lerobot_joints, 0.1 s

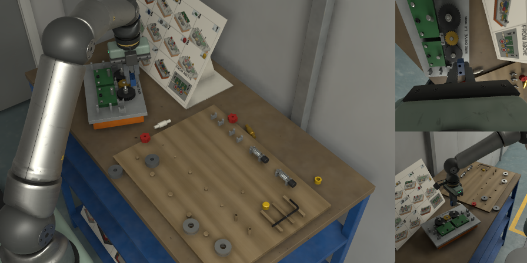R joints -26 34 16 85 -10 63 -24, 502 341 123, 0 0 -100, 92 -38 0, 15. Torso joints 510. Base. Camera -39 -680 1040, 43 56 -71, 80 -61 0
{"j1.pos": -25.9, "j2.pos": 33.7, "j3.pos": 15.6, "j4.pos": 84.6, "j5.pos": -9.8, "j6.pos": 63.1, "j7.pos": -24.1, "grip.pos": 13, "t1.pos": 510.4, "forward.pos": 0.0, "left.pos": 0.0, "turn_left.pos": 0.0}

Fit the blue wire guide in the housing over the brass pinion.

{"j1.pos": -30.7, "j2.pos": 37.0, "j3.pos": 15.6, "j4.pos": 79.5, "j5.pos": -10.4, "j6.pos": 64.8, "j7.pos": -18.8, "grip.pos": 6, "t1.pos": 510.4, "forward.pos": 0.0, "left.pos": 0.3, "turn_left.pos": 0.0}
